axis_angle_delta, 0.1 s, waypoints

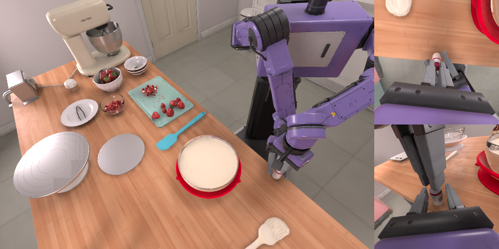R 563 -115 942, 94 -17 -31, -17 -98 1, 44. L 560 -114 986, 0 0 -100, -76 -65 0, 13. Camera 883 -318 1593, -61 -17 -78, -15 98 -10

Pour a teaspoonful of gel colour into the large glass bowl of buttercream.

right position: 0.0 -0.1 0.0; rotation: 0.08 0.08 0.99 1.1; gripper: 5.4
left position: -0.1 -0.1 -0.1; rotation: -0.30 -0.62 0.73 0.7; gripper: 0.0
